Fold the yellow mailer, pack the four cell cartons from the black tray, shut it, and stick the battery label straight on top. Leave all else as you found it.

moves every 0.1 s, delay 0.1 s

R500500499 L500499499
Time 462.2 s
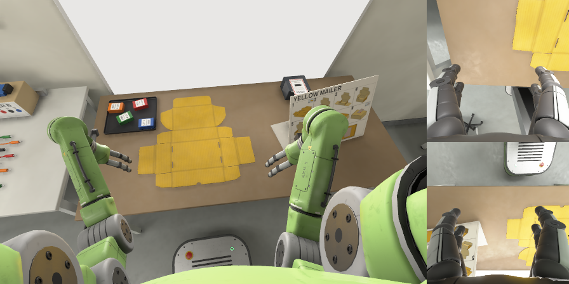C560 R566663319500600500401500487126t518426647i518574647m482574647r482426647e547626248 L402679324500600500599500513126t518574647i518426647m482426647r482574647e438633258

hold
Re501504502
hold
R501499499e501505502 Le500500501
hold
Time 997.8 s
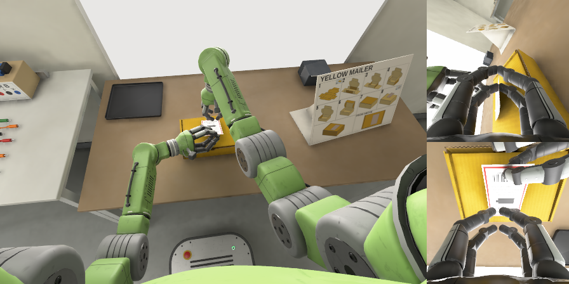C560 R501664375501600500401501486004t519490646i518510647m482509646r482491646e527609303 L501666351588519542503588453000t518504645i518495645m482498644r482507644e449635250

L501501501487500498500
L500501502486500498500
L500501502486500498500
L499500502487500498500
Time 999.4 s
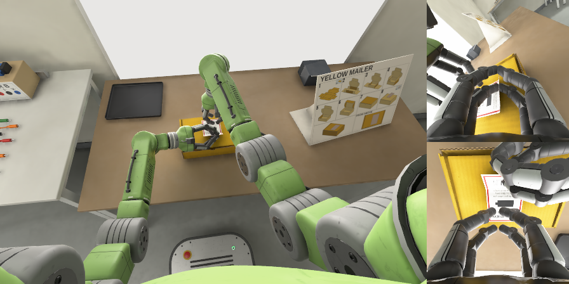C560 R501670373501600499401501486004t519490646i518510647m482509646r482491646e528611301 L501669354590529533508563423000t518504645i518495645m482498644r482507644e448631258

R500510496 Le500498503
R500508497 L500499499
R501507499
R501508498
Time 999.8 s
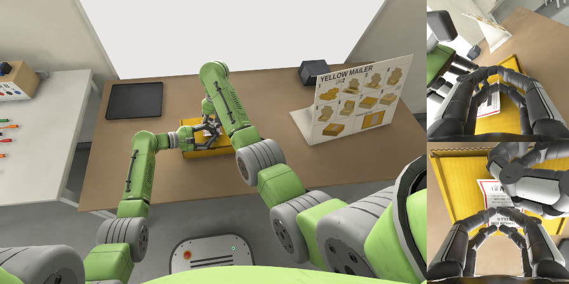C560 R501675372501600500401501486004t519490646i518510646m482509646r482491646e528615300 L500669354590529533508563423000t518504645i518495645m482498644r482507644e448631258

R502508499
R501509498
R502511498t500500501
R502512498i500500501m500499500r500501500
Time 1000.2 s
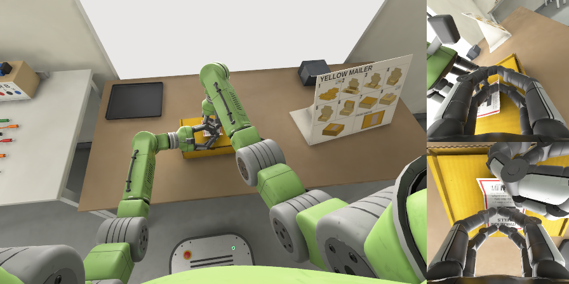C560 R501675373501600500401501486002t519491646i518509646m482509646r482491646e528615301 L500669354590529533508563423000t518504645i518495645m482498644r482507644e448631259

Rt499504499i500494498m500494498r500506498
Rt499508497i500488495m500488495r500512495
Rt499508497i500488495m500488495r500512495
Rt499505498i500492496m500491496r500509496
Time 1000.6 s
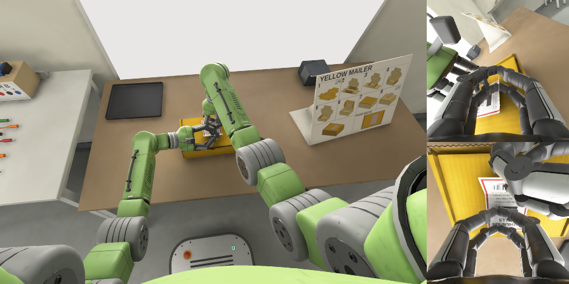C560 R502676373501600500401501486000t519494644i518505644m482506644r482494644e528615301 L500669354590529533508563423000t518504645i518495645m482498644r482507644e448631259

Rt499504498i500493497m500493497r500507497
Rt499503499i500494498m500493498r500506498
Rt499504499i500493497m500492497r500508497
Rt499507497i500490495m500489495r500511495
Ri500489495m500488495r500512495
hold
Rt500507497m500487494r500513494
Rt500508497i500488494 Lt500473481i500539469m500536471r500463473
L500497499t500480487i500531479m500528481r500471481
L500495498t500495497i500512494m500508495r500488495
L501494497t500510501i500492501m500489502r500506502
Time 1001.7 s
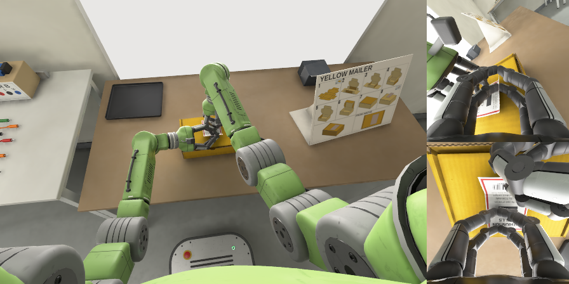C560 R502676373501600500401501486000t519494644i518505644m482505644r482494644e528615301 L500669354590529533508563423000t518504645i518495645m482497644r482507644e448631259

Rm500487494r500514494 L501494496t500511502i500490502m500486503r500509503
Ri500487494 L501494495m500486503r500510503
L501495496t500504501m500493501r500508501
L502496497i500498500m500499500
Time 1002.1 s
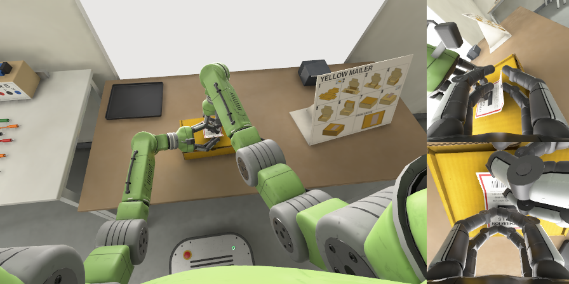C560 R502676373501600500401501486000t519494644i518505644m482505644r482495644e528615300 L500668353590529533508563423014t518515647i518485647m482483647r482516647e448631257

Ri500488494r500513494
Rt499507497i500489495m500488495r500513495 L501497498
Rr500512495
Lr500501500
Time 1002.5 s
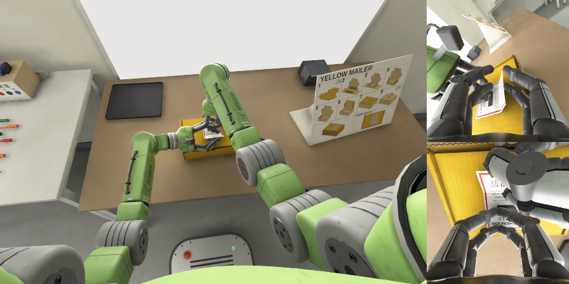C560 R502676373501600500401501486000t519494644i518505644m482505644r482495644e528615300 L501667353590529533508564423014t518515647i518485647m482484646r482518647e448631257

hold
Lr500499500
L501499497
L501499495r500499500
L502498493r500499499
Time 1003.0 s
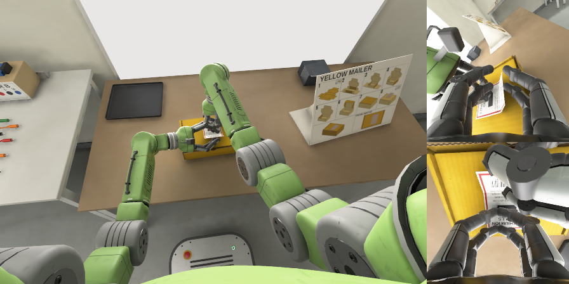C560 R501676373501600501401501486000t519494644i518505644m482505644r482495644e528615301 L501667353590529533508564423014t518515647i518485647m482484646r482517647e448631257

L502497490r500499499
L501495486
L500495485
Rt500497502i500504502m500504502r500496502 L500499491
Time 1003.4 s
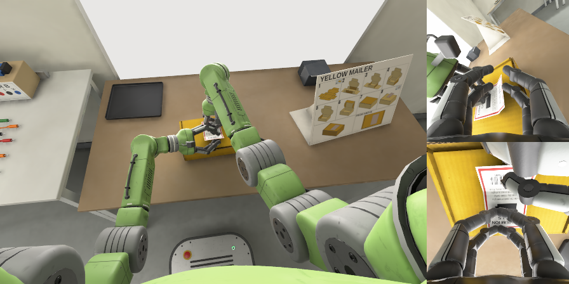C560 R501676373501600501401501486000t519494644i518505644m482505644r482495644e528615300 L501666349590529533508563423014t518515647i518485647m482484646r482516646e449632253

R501509497498500500500t500499501i500499500m500499500r500501500 L500501497
Rt500503499i500493497m500493498r500507498
R501510497t500506497i500488495m500489495r500511495
hold
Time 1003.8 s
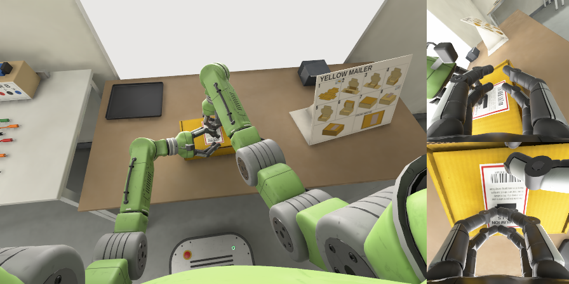C560 R501676373501600501401501486000t519493645i518506645m482506644r482494644e528615301 L501666347590529533508563423014t518515647i518485647m482484646r482516646e449632251

hold
Rt500508497i500487494m500487495r500513495 L500500501
Rt500509496i500485492m500485493r500515493
Rt500510496r500516493
Rt500509496r500515493
Ri500486493m500486493r500514494 L501500500
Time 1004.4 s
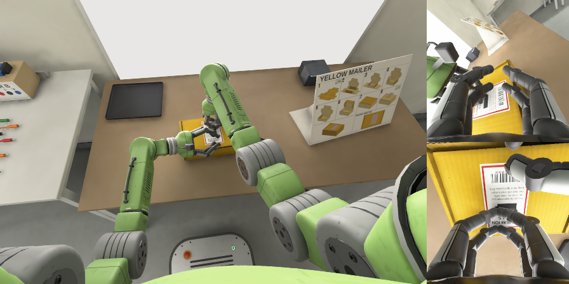C560 R501676373501600501401501486000t519494644i518505644m482505644r482495644e528615301 L501666347590529533508563423014t518515647i518485647m482484646r482516646e449632251

Rt500508496
R501508496t500508497i500487494m500487494r500513495 L496498499
R500505496 L489494497
R500501497 L484490495
R500498497t500507497 L483488493
